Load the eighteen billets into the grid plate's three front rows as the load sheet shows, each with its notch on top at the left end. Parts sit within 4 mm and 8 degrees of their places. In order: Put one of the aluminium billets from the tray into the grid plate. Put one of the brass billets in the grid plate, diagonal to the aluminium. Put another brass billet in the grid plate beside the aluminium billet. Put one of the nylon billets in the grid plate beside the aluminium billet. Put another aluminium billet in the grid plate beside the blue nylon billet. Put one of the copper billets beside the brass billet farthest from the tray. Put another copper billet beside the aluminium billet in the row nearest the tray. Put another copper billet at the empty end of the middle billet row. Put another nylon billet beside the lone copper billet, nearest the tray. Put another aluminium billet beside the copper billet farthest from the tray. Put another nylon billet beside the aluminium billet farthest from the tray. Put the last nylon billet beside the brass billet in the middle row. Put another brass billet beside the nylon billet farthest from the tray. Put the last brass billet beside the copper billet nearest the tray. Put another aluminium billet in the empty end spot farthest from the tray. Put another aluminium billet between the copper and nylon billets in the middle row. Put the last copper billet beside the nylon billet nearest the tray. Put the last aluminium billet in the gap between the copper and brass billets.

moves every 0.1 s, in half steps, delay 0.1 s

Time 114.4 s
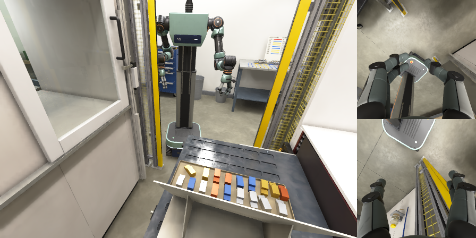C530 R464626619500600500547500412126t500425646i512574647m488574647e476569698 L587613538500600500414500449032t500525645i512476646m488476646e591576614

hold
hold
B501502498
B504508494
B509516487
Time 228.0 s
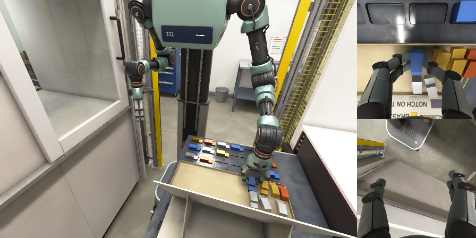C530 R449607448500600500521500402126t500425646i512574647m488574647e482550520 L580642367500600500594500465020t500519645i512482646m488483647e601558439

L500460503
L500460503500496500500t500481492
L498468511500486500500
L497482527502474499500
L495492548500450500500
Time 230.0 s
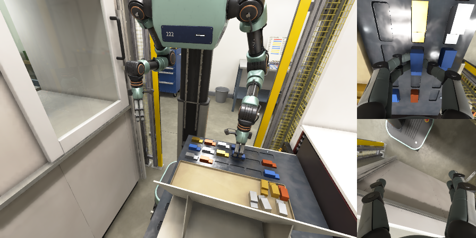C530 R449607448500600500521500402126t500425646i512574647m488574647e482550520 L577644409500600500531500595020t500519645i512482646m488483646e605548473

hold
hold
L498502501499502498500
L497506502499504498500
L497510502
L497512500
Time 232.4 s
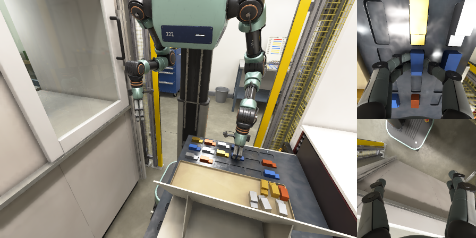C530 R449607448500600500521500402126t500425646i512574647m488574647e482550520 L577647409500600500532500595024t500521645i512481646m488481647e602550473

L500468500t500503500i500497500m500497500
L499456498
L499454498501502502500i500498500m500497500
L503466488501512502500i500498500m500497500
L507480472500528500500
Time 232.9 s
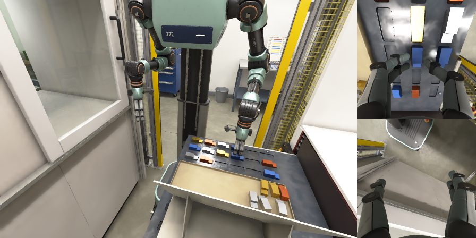C530 R449607448500600500521500402126t500425646i512574647m488574647e482550520 L577637407500600500539500592030t500524645i512477646m488477647e608546473

L515490447500552500500t500501500
L523498423500574500500
L526500407500590500500
L530498399500600500500
L530498399500602500500
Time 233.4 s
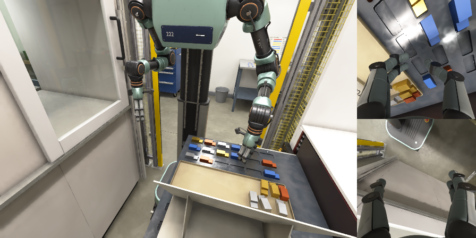C530 R449607448500600500521500402126t500425646i512574647m488574647e482550520 L583637387500600500588500547032t500525645i512476646m488476647e613549455

L530498402499600498500
L527498411499592498500
L523498423500580500500
L517502445500558500500
L510506466499538498500
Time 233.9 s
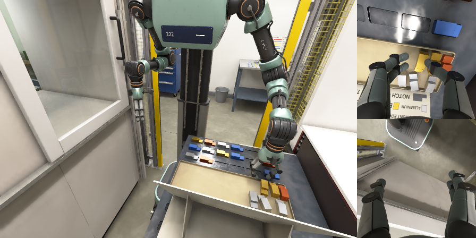C530 R449607448500600500521500402126t500425646i512574647m488574647e482550520 L591637365500600501596501471032t500525645i512476646m488476647e611552436

L504508485497518500500
L500508497
L500506503
hold
L498500501
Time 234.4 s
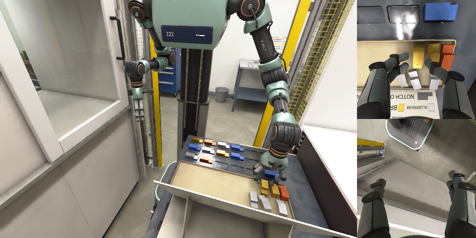C530 R449607448500600500521500402126t500425646i512574647m488574647e482550520 L591639362500600500593500463032t500525645i512476646m488476647e609553435

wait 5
L500498503
hold
hold
L497500502
L498504504502502499500
L500508503
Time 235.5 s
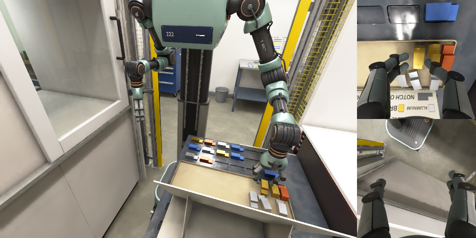C530 R449607448500600500521500402126t500425646i512574647m488574647e482550520 L591640363500600500593500463032t500525645i512476646m488476647e609553435

L498510501
L494506502
L492504503
L492510503
L495516504
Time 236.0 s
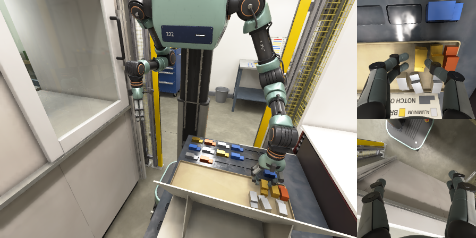C530 R449607448500600500521500402126t500425646i512574647m488574647e482550520 L590642363501600500593500463032t500526645i512476646m488476647e607554435

L494514505
Lt500499501
hold
Lt500498502
L495510504
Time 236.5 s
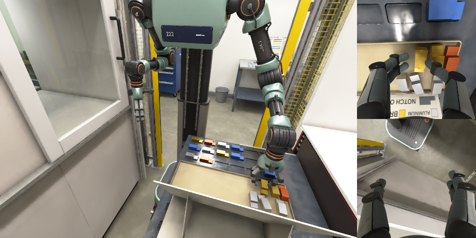C530 R449607448500600500521500402126t500425646i512574647m488574647e482550520 L590643363502600499593498462033t500526645i512476646m488476647e606555435

L500502503t500498502
L505488496
L506486498t500499500
L501492502t500500499
L494498505t500501499
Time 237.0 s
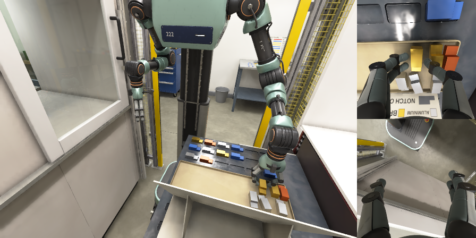C530 R449607448500600500521500402126t500425646i512574647m488574647e482550520 L590642363500600500593500463031t500524646i512476646m488476647e607554435

L488500504
L486500505
L486498505
L489498505
L495500504
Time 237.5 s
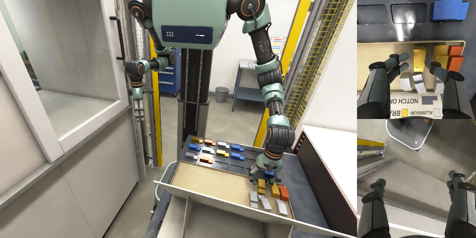C530 R449607448500600500521500402126t500425646i512574647m488574647e482550520 L588642364500600500593500463033t500526646i512476646m488476647e605555436

L501500502
L504498499
L504498499t500499500
hold
hold
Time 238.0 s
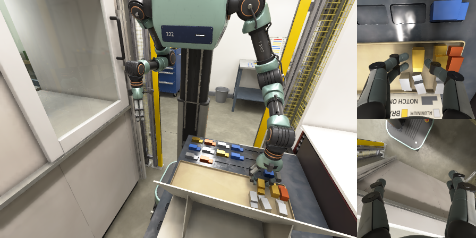C530 R449607448500600500521500402126t500425646i512574647m488574647e482550520 L588642364500600500593500463032t500525646i512476646m488476647e606555435

hold
L504498502500496500500
L508498501497492500500
hold
L501502502500498500500
L498510501
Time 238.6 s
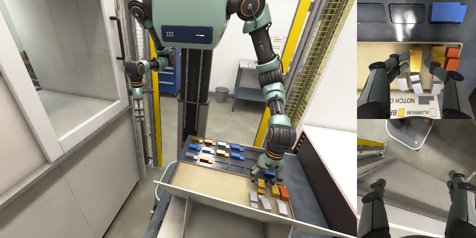C530 R449607448500600500521500402126t500425646i512574647m488574647e482550520 L590642363500600499594500466032t500525646i512476646m488476647e607555436

L497516502
hold
L498502501
hold
hold
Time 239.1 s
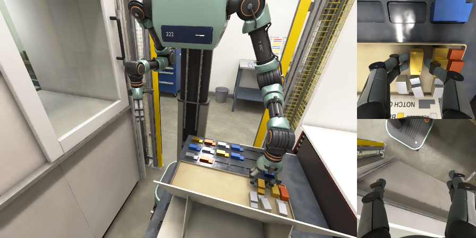C530 R449607448500600500521500402126t500425646i512574647m488574647e482550520 L589645364500600500594500466032t500525646i512476646m488476647e605555435

Lt500495500i500504500m500505500
Li500505500
Lt500495500m500505500
Lt500495500i500505500m500505500
Lt500495499i500503499m500504499
Lt500486494i500510496m500511496
L501496502t500478490i500516494m500517493
